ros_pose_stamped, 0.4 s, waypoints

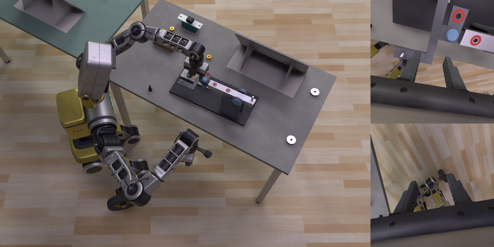R 379 -360 275, 0 0 -100, -50 -87 -1, 54. L 536 36 266, 0 0 -100, 70 -71 0, 42. Base. Camera 201 -931 1826, 12 43 -90, 96 -29 -1
right_pose: {position: {x: 0.3787, y: -0.3600, z: 0.2746}, orientation: {x: -0.966, y: 0.259, z: -0.001, w: 0.002}}
right_gripper: {position: 0.0543}
left_pose: {position: {x: 0.5356, y: 0.0363, z: 0.2661}, orientation: {x: 0.925, y: 0.380, z: -0.001, w: 0.001}}
left_gripper: {position: 0.0421}
base: {forward: 0.0000, left: 0.0000, turn_left: 0.000}

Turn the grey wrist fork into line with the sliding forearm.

right_pose: {position: {x: 0.3787, y: -0.3600, z: 0.2747}, orientation: {x: -0.966, y: 0.260, z: -0.001, w: 0.002}}
left_pose: {position: {x: 0.5360, y: 0.0367, z: 0.2122}, orientation: {x: 0.926, y: 0.377, z: 0.001, w: -0.001}}
left_gripper: {position: 0.0361}
base: {forward: -0.0002, left: 0.0000, turn_left: 0.000}
